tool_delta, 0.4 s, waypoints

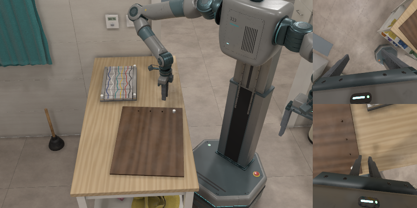R 47 1192 1466, 0 100 0, 32 0 95, 26. L 482 785 723, 0 100 0, -73 0 68, 128. Base. Camera 1262, 0 65 76, 100 0 0

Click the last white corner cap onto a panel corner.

R424446502500500495500 L500499501500500500500 B500500500
